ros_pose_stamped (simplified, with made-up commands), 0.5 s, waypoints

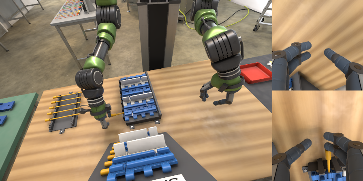R 558 -184 41, -8 -4 -100, -93 -35 9, 23, tips 0 -21 145, 12 20 147, -12 20 146. L 443 266 122, -4 -8 -100, 49 87 -9, 25, tips 0 22 145, 12 -20 146, -12 -21 147. Base. Camera 791 58 576, -61 -20 -77, -19 98 -10
right_pose: {position: {x: 0.5579, y: -0.1842, z: 0.0410}, orientation: {x: 0.820, y: -0.571, z: -0.023, w: 0.038}}
right_gripper: {position: 0.0234}
right_thumb: {thumb_x: 0.0000, thumb_y: -0.0207, thumb_z: 0.1455}
right_index: {index_x: 0.0115, index_y: 0.0200, index_z: 0.1470}
right_middle: {middle_x: -0.0115, middle_y: 0.0198, middle_z: 0.1462}
left_pose: {position: {x: 0.4431, y: 0.2656, z: 0.1216}, orientation: {x: -0.254, y: -0.966, z: 0.042, w: 0.011}}
left_gripper: {position: 0.0252}
left_thumb: {thumb_x: 0.0000, thumb_y: 0.0216, thumb_z: 0.1455}
left_index: {index_x: 0.0115, index_y: -0.0204, index_z: 0.1461}
left_middle: {middle_x: -0.0115, middle_y: -0.0208, middle_z: 0.1468}
base: {forward: 0.0000, left: 0.0000, turn_left: 0.000}

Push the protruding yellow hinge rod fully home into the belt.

right_pose: {position: {x: 0.5427, y: -0.1432, z: 0.0412}, orientation: {x: 0.820, y: -0.571, z: -0.027, w: 0.038}}
right_thumb: {thumb_x: 0.0000, thumb_y: -0.0207, thumb_z: 0.1454}
right_index: {index_x: 0.0115, index_y: 0.0192, index_z: 0.1460}
right_middle: {middle_x: -0.0115, middle_y: 0.0193, middle_z: 0.1461}
left_pose: {position: {x: 0.4440, y: 0.2648, z: 0.1220}, orientation: {x: -0.254, y: -0.966, z: 0.042, w: 0.011}}
left_gripper: {position: 0.0253}
left_thumb: {thumb_x: 0.0000, thumb_y: 0.0218, thumb_z: 0.1451}
left_index: {index_x: 0.0115, index_y: -0.0205, index_z: 0.1461}
left_middle: {middle_x: -0.0115, middle_y: -0.0206, middle_z: 0.1467}
base: {forward: -0.0002, left: -0.0007, turn_left: 0.000}
